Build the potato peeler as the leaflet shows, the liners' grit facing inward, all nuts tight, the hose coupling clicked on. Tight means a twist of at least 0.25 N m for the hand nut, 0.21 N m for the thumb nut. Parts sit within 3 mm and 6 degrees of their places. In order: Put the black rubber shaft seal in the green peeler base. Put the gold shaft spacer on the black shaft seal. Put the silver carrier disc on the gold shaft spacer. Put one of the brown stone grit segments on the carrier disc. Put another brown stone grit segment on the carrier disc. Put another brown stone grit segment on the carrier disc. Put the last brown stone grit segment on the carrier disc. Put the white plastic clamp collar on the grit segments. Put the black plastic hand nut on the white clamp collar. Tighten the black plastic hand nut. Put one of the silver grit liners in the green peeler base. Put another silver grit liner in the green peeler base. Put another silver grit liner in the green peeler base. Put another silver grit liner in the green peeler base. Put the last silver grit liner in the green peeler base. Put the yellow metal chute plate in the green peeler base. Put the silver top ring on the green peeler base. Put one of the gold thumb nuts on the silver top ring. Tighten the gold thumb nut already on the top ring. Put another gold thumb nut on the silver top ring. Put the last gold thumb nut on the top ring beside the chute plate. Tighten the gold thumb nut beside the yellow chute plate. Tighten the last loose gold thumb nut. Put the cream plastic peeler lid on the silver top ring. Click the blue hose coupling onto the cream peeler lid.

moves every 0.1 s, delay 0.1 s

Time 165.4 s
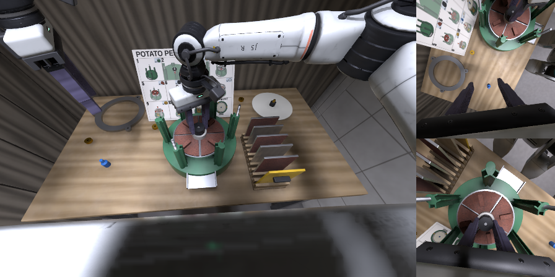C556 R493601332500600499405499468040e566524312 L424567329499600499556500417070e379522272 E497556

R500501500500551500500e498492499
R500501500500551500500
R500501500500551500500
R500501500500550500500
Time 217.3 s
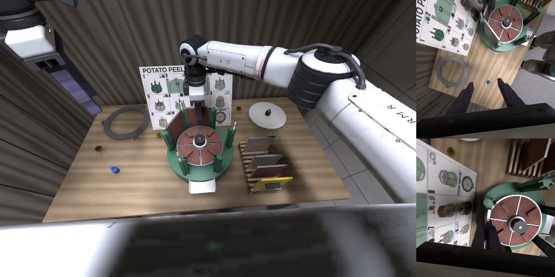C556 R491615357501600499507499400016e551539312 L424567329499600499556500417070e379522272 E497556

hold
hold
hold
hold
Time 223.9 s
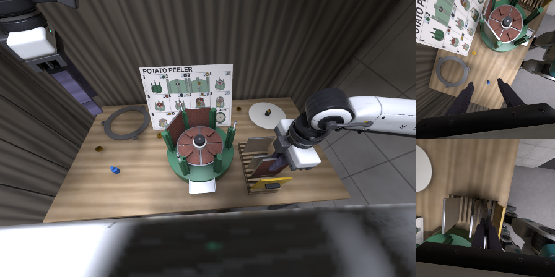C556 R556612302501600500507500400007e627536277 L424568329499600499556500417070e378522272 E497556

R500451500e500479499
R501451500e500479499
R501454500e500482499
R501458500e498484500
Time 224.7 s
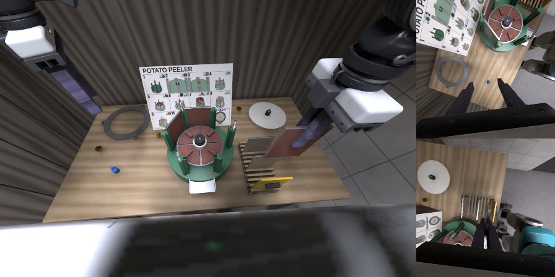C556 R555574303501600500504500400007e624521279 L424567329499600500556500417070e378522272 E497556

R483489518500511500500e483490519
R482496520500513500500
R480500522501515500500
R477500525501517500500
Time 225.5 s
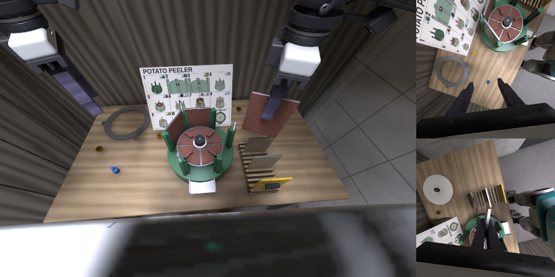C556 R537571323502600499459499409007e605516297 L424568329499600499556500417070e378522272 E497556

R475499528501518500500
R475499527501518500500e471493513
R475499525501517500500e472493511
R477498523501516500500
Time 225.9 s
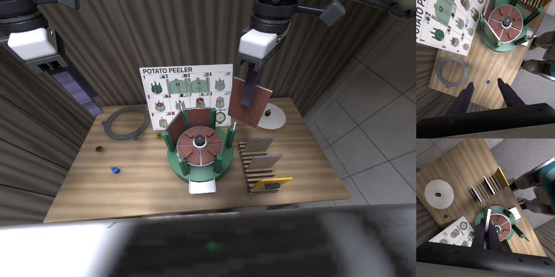C556 R526570335501600498436499423007e592513303 L424568329499600499556500417070e379522272 E497556

R480499521501514500500
R483499518501512501500
R486499515501510501500
R489500512501508500500
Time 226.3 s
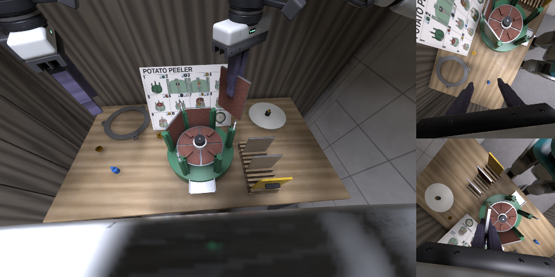C556 R518570344500600498422499438007e582513306 L424568329499600499556500417070e379522272 E497556

R493504508500505500500
R496508505500503500500
R498513502
R499516501
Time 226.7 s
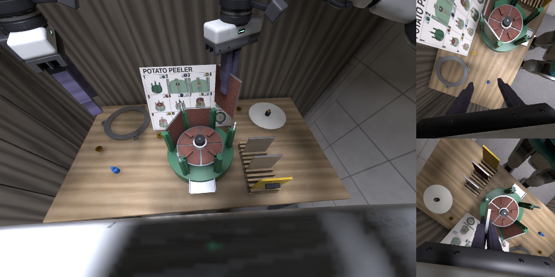C556 R515573347501600498417500444007e579514308 L424568329499600499556500417070e378522272 E497556

R500517500
R500516500
R500513500
R500509500
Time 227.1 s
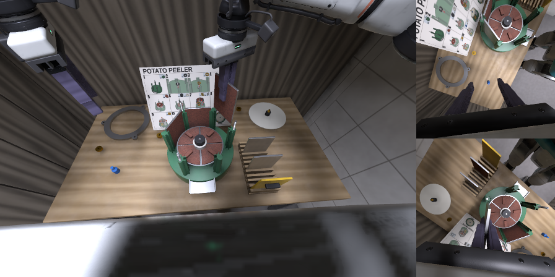C556 R515581347500600499417500444007e580518308 L424568329499600499556500417070e378522272 E497556

hold
hold
hold
R500499499
hold
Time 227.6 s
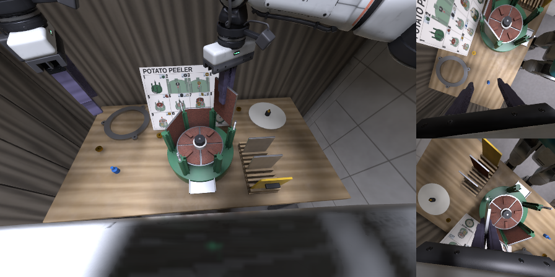C556 R515583347500600499417500444007e580518309 L424568329499600499556500417070e378522272 E497556

R500499500
hold
hold
R500500498500501500500
R501501498
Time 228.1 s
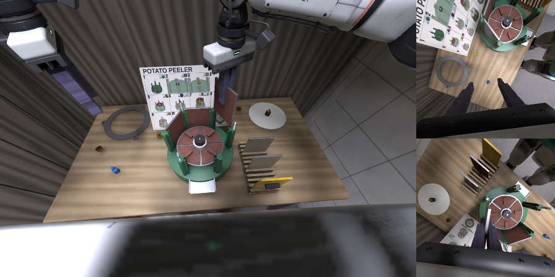C556 R515583347500600499417500444007e580518309 L424568329499600499556500417070e378522272 E497556

R501502498
R501504499
R500505499
R500505500
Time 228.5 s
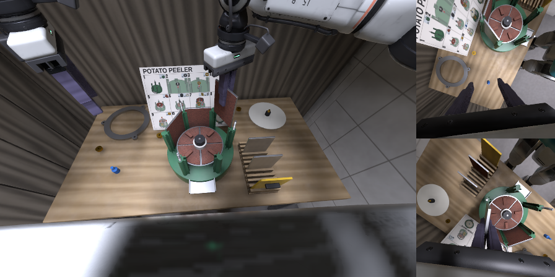C556 R515585346500600499417500444007e581519309 L424568329499600499556500417070e378522272 E497556

R500504500
R500503500
hold
hold
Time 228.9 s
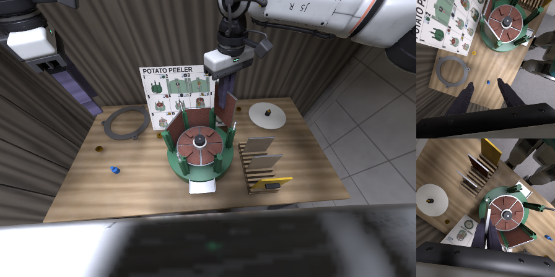C556 R515586346500600499417500444007e581520309 L424568329499600499556500417070e378522272 E497556

hold
R500504500
R500511500
R500519499
R500524499
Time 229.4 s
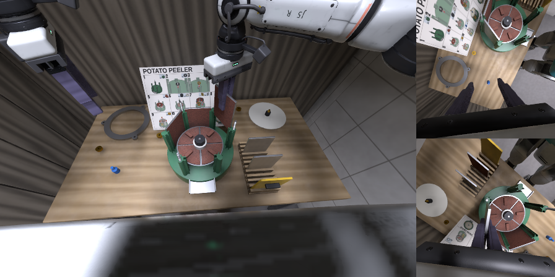C556 R515591346500600499417500444007e581522309 L424568329499600499556500417070e378522272 E497556

R500529500
R501531500
R501531499
R501529499
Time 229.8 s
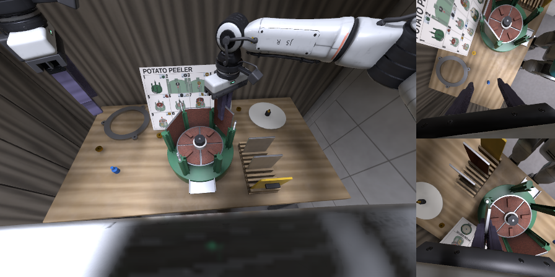C556 R515605346500600499417500444007e581529310 L424568329499600499556500417070e378522271 E497556

R501524499
R501519499
R500514499
R500509499
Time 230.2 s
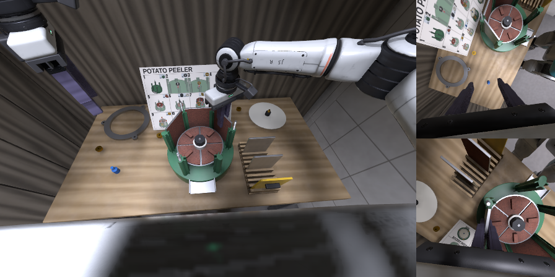C556 R515614346500600499417500444007e581534310 L424568329499600499556500417070e379522271 E497556

R500504499
hold
hold
R500499499500500500515
R500499499500500500511
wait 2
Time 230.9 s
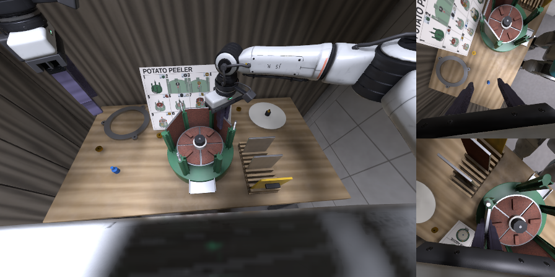C556 R515615346501600498417500444007e580534310 L424568329499600499556500417070e379522271 E497556

hold
hold
hold
hold
R500495500
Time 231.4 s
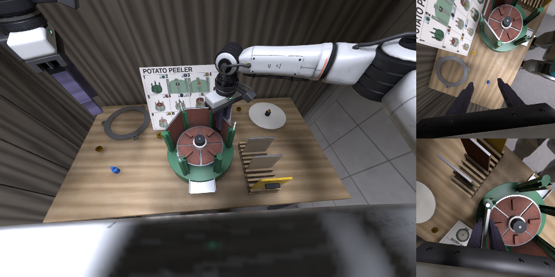C556 R515615346500600498417500444018e580534310 L424568329499600499556500417070e378522272 E497556

R500488500e502490499
R500478500
R500471500
R500465501
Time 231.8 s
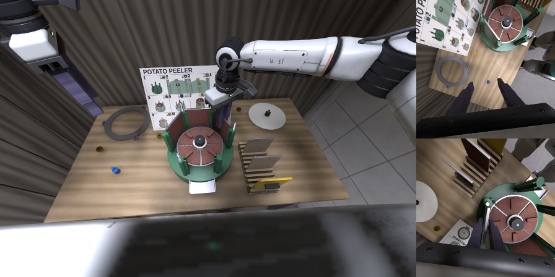C556 R515607346500600499417500444018e581530310 L424569329499600499556500417070e378522272 E497556

R500462501
R501464500500499500500
R502469499500498500500
R506476498500495500500
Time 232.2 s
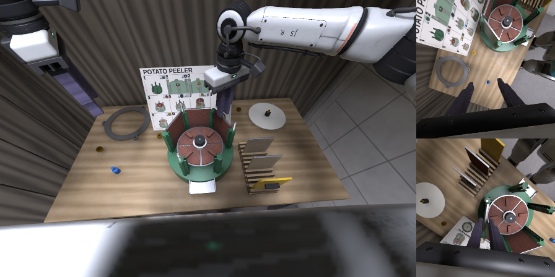C556 R515593347500600499417500444018e582523309 L424569329499600499556500417070e378522272 E497556

R511484496500492500500
R514492495500490500500
R516498494499488500500
R519500493499485500500
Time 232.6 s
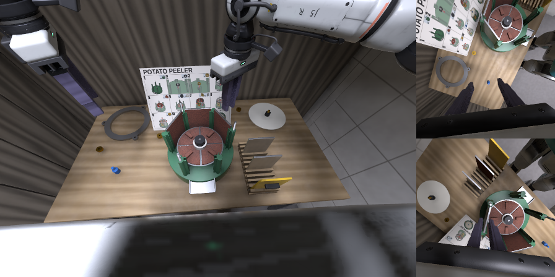C556 R520587345500600499425500433018e588521307 L424569329499600499556500417070e378522272 E497556

R522501492500483500500
R524502492500482500500
R524503491500482499500
R524503491500482499500
